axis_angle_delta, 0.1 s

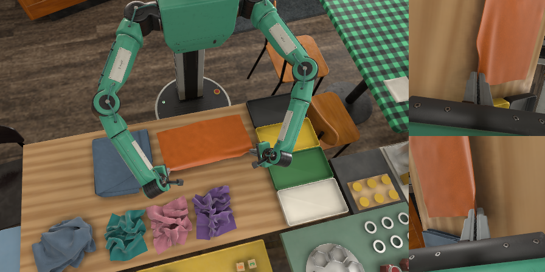R 631 -272 31, -52 28 -81, 84 0 -54, 2. L 631 148 30, -53 -28 -80, -84 0 55, 2. Base. Camera 1035 -239 1293, -39 13 -91, 25 97 3

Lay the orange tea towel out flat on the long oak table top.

right position: 1.1 -0.1 -0.6; rotation: -0.98 -0.10 0.16 0.2; gripper: 0.3
left position: 1.1 0.0 -0.5; rotation: 0.92 -0.10 -0.38 0.2; gripper: 0.3
base: 0.0 0.0 0.0
